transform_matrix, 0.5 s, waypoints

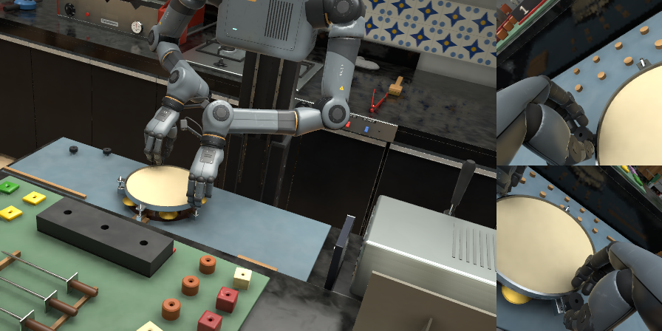R 365 -176 84, 0 1 -100, 98 -22 -1, 31, tips 16 23 123, 26 71 125, 6 70 124, -13 40 62. L 517 -3 80, 1 0 -100, -98 -18 -1, 19, tips 16 -28 123, 25 -63 124, 6 -64 124, -13 -40 64. Base. Camera 1590 373 815, -85 -20 -48, -30 94 14
right matrix: 0.219 0.976 -0.004 0.365 0.976 -0.219 0.010 -0.176 0.009 -0.006 -1.000 0.084; gripper: 0.031; thumb: 0.016 0.023 0.123; index: 0.026 0.071 0.125; middle: 0.006 0.070 0.124; ring: -0.013 0.040 0.062
left matrix: 0.178 -0.984 0.007 0.517 -0.984 -0.177 0.004 -0.003 -0.003 -0.008 -1.000 0.080; gripper: 0.019; thumb: 0.016 -0.028 0.123; index: 0.025 -0.063 0.124; middle: 0.006 -0.064 0.124; ring: -0.013 -0.040 0.064
base: 0.000 0.000 0.000

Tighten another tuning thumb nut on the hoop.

right matrix: -0.285 0.958 -0.011 0.364 0.958 0.285 0.008 -0.176 0.011 -0.008 -1.000 0.081; ring: -0.013 0.040 0.067
left matrix: -0.330 -0.944 -0.002 0.517 -0.944 0.330 0.003 -0.004 -0.002 0.003 -1.000 0.079; gripper: 0.005; thumb: 0.017 -0.038 0.121; index: 0.025 -0.059 0.123; middle: 0.006 -0.061 0.123; ring: -0.013 -0.040 0.059
base: 0.000 0.000 0.001
